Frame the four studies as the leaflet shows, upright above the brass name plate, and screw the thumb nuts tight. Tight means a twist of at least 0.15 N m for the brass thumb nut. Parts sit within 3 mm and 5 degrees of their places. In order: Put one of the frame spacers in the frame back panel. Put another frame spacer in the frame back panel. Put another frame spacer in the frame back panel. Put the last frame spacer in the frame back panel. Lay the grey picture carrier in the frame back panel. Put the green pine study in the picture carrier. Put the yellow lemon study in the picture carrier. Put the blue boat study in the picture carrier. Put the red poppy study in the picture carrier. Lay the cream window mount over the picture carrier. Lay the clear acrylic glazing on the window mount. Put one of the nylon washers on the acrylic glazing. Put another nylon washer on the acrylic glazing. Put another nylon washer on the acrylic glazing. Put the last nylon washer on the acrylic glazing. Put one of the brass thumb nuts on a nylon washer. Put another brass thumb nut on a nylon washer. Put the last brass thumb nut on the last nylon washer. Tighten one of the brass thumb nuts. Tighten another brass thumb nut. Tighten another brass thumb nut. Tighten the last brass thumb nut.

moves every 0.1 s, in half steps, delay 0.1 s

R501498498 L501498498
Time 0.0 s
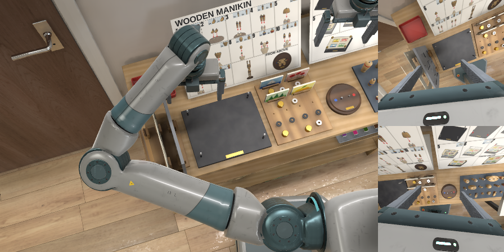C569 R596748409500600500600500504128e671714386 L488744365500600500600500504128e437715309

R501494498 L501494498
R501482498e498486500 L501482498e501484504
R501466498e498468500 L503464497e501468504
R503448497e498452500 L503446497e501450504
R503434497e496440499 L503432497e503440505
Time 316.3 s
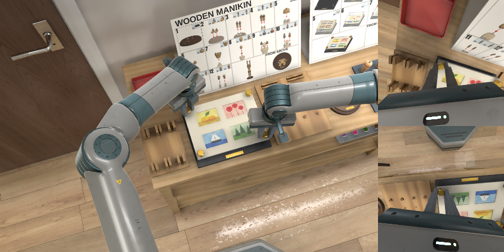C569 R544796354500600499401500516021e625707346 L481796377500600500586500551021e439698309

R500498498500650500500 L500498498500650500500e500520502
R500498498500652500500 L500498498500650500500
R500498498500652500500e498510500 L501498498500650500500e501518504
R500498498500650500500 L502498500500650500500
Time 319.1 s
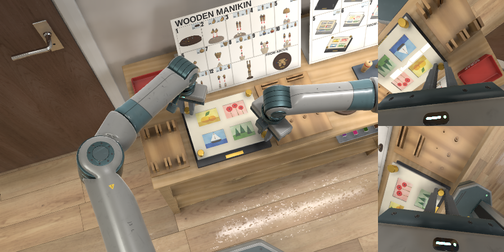C569 R543796354501600500557500418021e627716345 L481796377500600499403500526021e437706308

hold
hold
R500498498502520500500
R500498498502536500500
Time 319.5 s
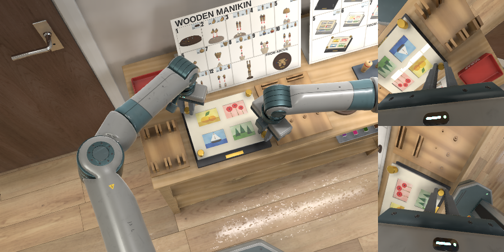C569 R543796354501600500554500416021e627717345 L481796377500600499404500527021e437706308

R500498498500536500500
hold
hold
hold
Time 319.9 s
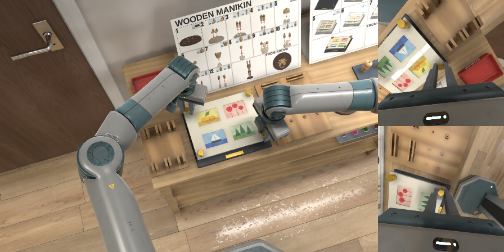C569 R543796354501600500541499409021e627717345 L481796377500600499404500527021e437706308

hold
hold
R500498498502500500515
R500498498502500500508
hold
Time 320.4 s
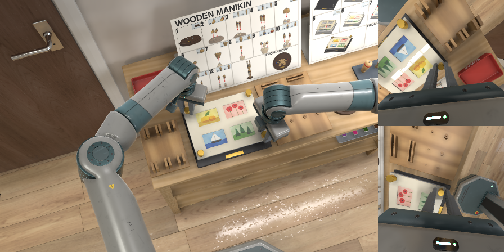C569 R543796354501600500541500409034e627717345 L481796377500600499404500527021e437706308

hold
R500498498500478500500e499494502
R500498498500436500500
R500498498500396500500
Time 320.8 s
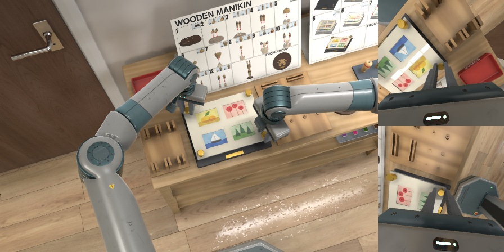C569 R543796354501600500546500411029e627717345 L481796377500600499404500527021e437706308

R500498498500372500500e495486503
R500498498500362500500
R502498500500360500500
R501498498500358500500e497484503
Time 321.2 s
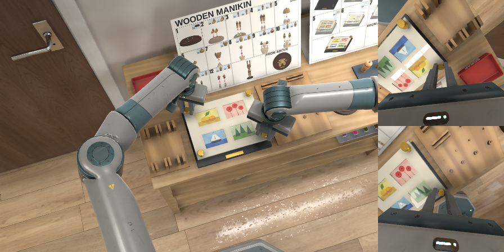C569 R543796354500600501592500460029e627715345 L481796377500600499404500527021e437706308

R501498498500358500500
R500498498500358500500
R500498498500358500500
R500498498500358498500e495484503
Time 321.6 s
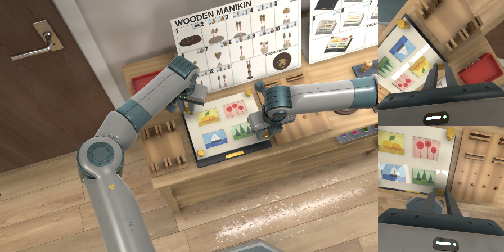C569 R543796354500600501593500537029e627712345 L481796377500600499404500528021e437706308

R500498498500358498500
R500498498500382500500
R500498498500424500500
R501498498500462500500
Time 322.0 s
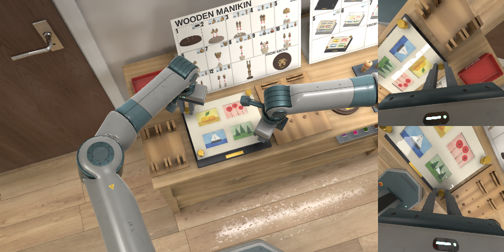C569 R543796354500600500545500589029e626710346 L481796377500600499404500528021e437706308

hold
R500498498
hold
hold
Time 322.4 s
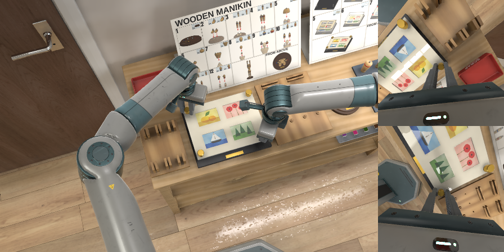C569 R543796354500600500536500593029e626710346 L481796377500600499404500528021e437706308

R500498498500500500471
hold
hold
hold
R500498498500526500500
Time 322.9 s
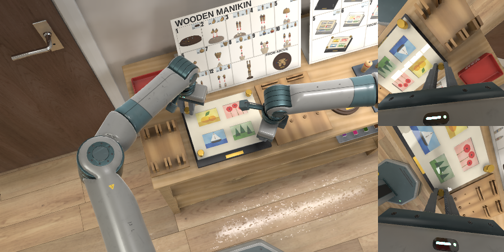C569 R543796354500600500536500593021e626710346 L481796377500600499404500528021e437706308

R500498498500570500500
R501498498500612500500e500508500
R501498498500636500500
R501498498500644500500
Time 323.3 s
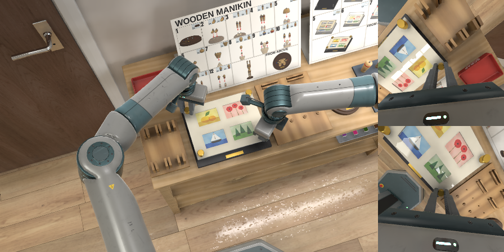C569 R543796355500600500561500580021e626711346 L481796377500600499404500528021e437706308

R500498498500640500500
R500498498500634500500e498516499
R500500498500626500500
R499500496500618500500
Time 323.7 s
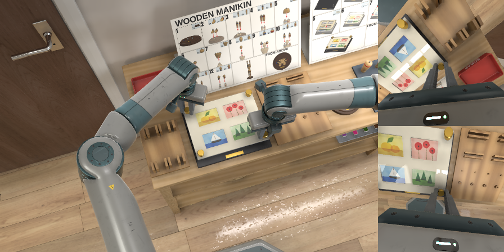C569 R544796355500600500599500515021e627713345 L481796377500600499404500528021e437706308

R499500496500610500500e496514499
R499498496500598500500
R500498498500586500500
R500498498502572500500
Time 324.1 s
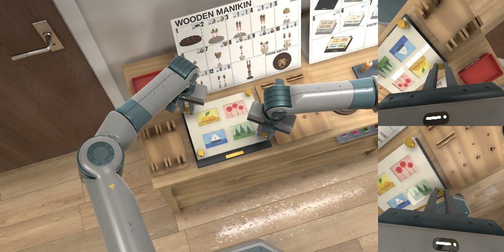C569 R544796354500600500589500455021e627715345 L481796377500600499404500528021e437706308

R500498498502558500500
R500498498502546501500
R500498498500534502500e498502500
R500498498500526500500
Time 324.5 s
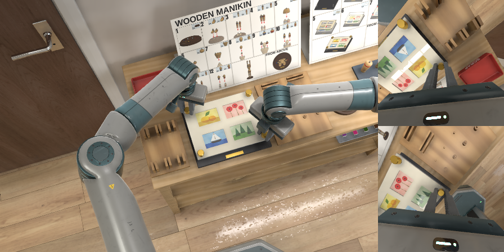C569 R544796354501600500567500426021e627716345 L481796377500600499404500528021e437706308

R500498498500520500500
R500498498500516500500
R500498500500512500500
R500498500500508500500
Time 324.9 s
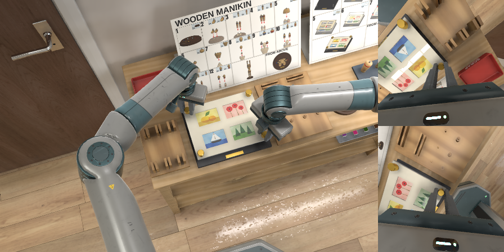C569 R543796354500600500559500419021e627716345 L481796377500600499404500528021e437706308

hold
hold
hold
R500498498502522500500
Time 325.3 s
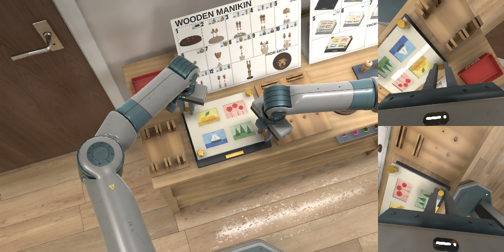C569 R543796354500600500557500418021e627716345 L481796377500600499404500528021e437706308

R500498498502538500500
R500498498500536500500
hold
hold
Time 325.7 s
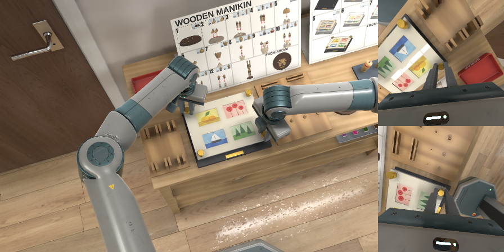C569 R543796354501600500543500410021e627717345 L481796377500600499404500528021e437706308

hold
hold
hold
R500498498502508500500
R500498498502516500500
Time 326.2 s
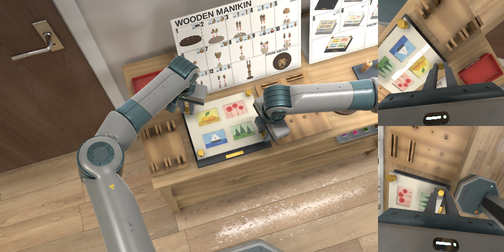C569 R543796354501600500541499409021e627717345 L481796377500600500404500528021e437706308

R500498498500522500500
R500498498500524500500
R500498498500524500500
R500498498500524500500
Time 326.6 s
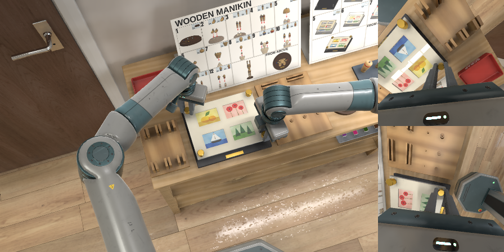C569 R543796354501600500531500405021e627718345 L481796377500600500404500528021e437706308

R500498498500524500500e498502500
R500498498500524500500
hold
hold
